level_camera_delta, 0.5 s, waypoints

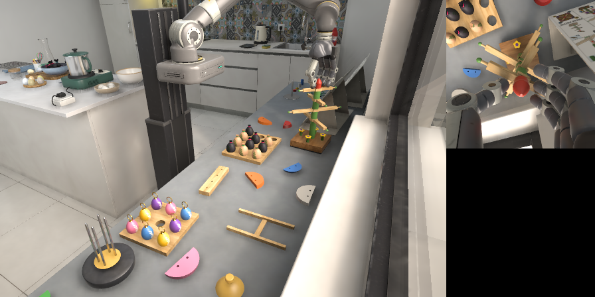R 402 343 1215, 0 100 1, 80 0 60, 42, tips 0 -32 176, 30 29 178, 0 33 178, -30 29 178. Base. Camera 1451, -2 48 88, 100 3 0

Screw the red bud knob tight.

R501500499499387499501t500498500i500502500m500499500r500502500 B500500500
